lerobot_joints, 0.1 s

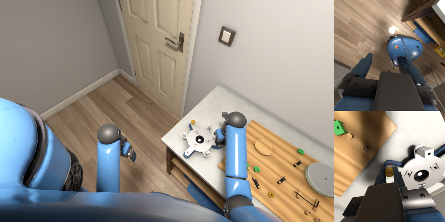R joints -10 10 94 0 -105 162, 492 -143 58, 0 0 -100, -47 88 0, 25. L joints 21 -23 137 0 -114 -21, 264 287 110, 0 0 -100, 0 -100 0, 94. Torso joints 783. Base. Camera 98 22 836, 53 17 -83, 31 -95 0
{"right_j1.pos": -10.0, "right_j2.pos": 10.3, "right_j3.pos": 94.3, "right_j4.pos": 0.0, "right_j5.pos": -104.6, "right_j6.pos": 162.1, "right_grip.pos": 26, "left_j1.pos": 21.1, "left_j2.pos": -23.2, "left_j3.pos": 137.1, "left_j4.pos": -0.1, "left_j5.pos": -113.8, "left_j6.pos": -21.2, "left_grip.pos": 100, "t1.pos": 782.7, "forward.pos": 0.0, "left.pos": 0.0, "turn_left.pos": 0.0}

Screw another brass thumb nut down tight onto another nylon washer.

{"right_j1.pos": -9.9, "right_j2.pos": 10.3, "right_j3.pos": 94.3, "right_j4.pos": 0.0, "right_j5.pos": -104.6, "right_j6.pos": 168.0, "right_grip.pos": 42, "left_j1.pos": 21.1, "left_j2.pos": -23.2, "left_j3.pos": 137.1, "left_j4.pos": -0.1, "left_j5.pos": -113.8, "left_j6.pos": -21.1, "left_grip.pos": 100, "t1.pos": 782.7, "forward.pos": 0.0, "left.pos": 0.2, "turn_left.pos": 0.0}
